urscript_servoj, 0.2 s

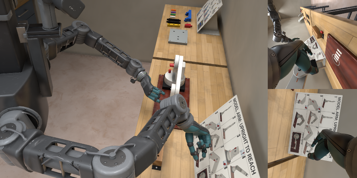R joints 102 37 -106 93 -123 79 -161, 642 -249 210, 6 -70 -71, 89 37 -28, 15, tips 15 26 124, 15 68 125, 6 43 74, -10 40 66. L joints 81 61 -105 96 -2 21 5, 623 191 120, 85 -30 -43, 31 95 -4, 36, tips 15 -12 125, 15 -84 126, 7 -43 74, -10 -40 65. Torso joints 393. Base. Camera 281 -771 978, 15 77 -63, 99 -17 3
servoj([1.7889, 0.6511, -1.8542, 1.6181, -2.1551, 1.3765, -2.8148]) # right
rq_move(215) # right
set_thumb([0.015, 0.026, 0.124]) # right
set_index([0.015, 0.068, 0.125]) # right
set_middle([0.006, 0.043, 0.074]) # right
set_ring([-0.010, 0.040, 0.066]) # right
servoj([1.4205, 1.0642, -1.8379, 1.6781, -0.0274, 0.3604, 0.0851]) # left
rq_move(159) # left
set_thumb([0.015, -0.012, 0.125]) # left
set_index([0.015, -0.084, 0.126]) # left
set_middle([0.007, -0.043, 0.074]) # left
set_ring([-0.010, -0.040, 0.065]) # left
set_torso([0.393])
set_base([0.000, 0.000, 0.0000])

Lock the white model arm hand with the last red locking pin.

servoj([1.7903, 0.6507, -1.8538, 1.6167, -2.1547, 1.3772, -2.8165]) # right
rq_move(214) # right
servoj([1.4282, 1.0902, -1.8521, 1.7586, 0.0182, 0.2664, 0.1660]) # left
rq_move(192) # left
set_thumb([0.015, -0.021, 0.125]) # left
set_index([0.015, -0.073, 0.126]) # left
set_ring([-0.010, -0.040, 0.066]) # left
